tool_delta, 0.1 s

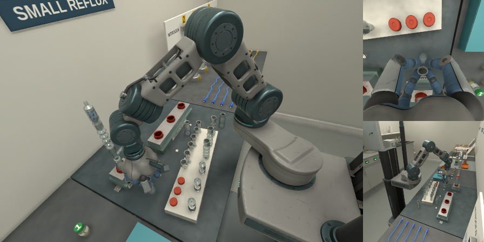R -160 525 291, 0 100 0, -95 0 -33, 20, tips 0 -21 157, 19 0 157, 0 18 157, -20 0 157. Base. Camera 604, -5 66 75, 100 7 0

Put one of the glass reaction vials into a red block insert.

R487495487500500500486t500509496i485500492m500484492r516500492 B500500500
